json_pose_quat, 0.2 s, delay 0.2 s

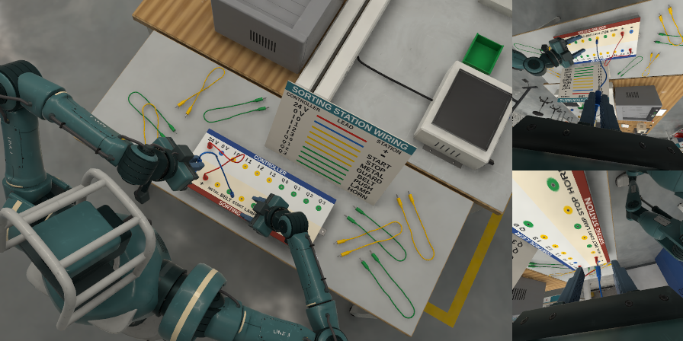R 350 -184 185, 6 64 -77, -100 9 0, 50. L 323 -57 504, 45 -21 -86, 43 90 0, 10. Base. Camera 111 -325 1511, 25 13 -96, 49 -87 1
{"right": {"position": [0.350, -0.184, 0.185], "rotation": [0.254, -0.633, 0.694, 0.230], "gripper": 0.050}, "left": {"position": [0.323, -0.057, 0.504], "rotation": [0.253, 0.211, 0.942, -0.057], "gripper": 0.010}, "base": [0.000, 0.000, 0.000]}

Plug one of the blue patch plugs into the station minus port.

{"left": {"gripper": 0.000}}
